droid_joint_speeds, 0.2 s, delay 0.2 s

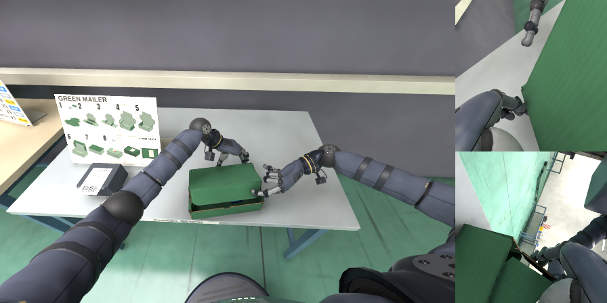R joints 28 67 -49 104 -39 61 11, 424 -182 127, 51 75 -41, -82 57 2, 96, tips 15 -12 123, 23 106 124, 6 107 125, -10 40 66, -22 39 59. L joints 52 0 -51 63 65 -74 -47, 549 -105 64, 0 0 -100, 1 100 0, 96, tips 15 12 123, 21 -97 127, 4 -106 125, -12 -107 122, -28 -104 102. Torso joints 696. Base. Head -10 48. Camera 127 -14 625, 66 -12 -74, -17 -98 0

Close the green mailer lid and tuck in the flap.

[-0.08, 0.00, 0.01, 0.00, -0.03, -0.07, -0.18, 0.00, 0.000, 0.000, 0.000, 0.000, 0.000, 0.000, 0.000, 0.000, 0.000, 0.000, 0.000, 0.000, 0.000, 0.000, 0.000, 0.00, 0.00, 0.00, 0.00, 0.00, 0.00, 0.00, 0.00, 0.000, 0.000, 0.000, -0.002, -0.005, 0.000, 0.000, 0.000, 0.000, 0.000, 0.000, 0.000, 0.000, 0.000, 0.000, 0.000, 0.000, 0.000, 0.00, 0.00, 0.00]
